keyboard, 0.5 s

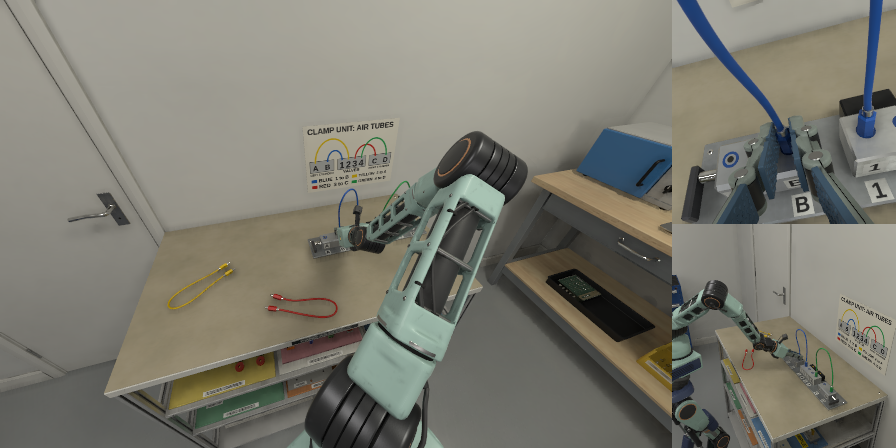R 17 607 717, -27 54 79, 95 0 33, 13. Base. Head -40 39. Camera 1553, 0 63 78, 100 0 0

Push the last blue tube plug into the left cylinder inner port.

> s1 z10
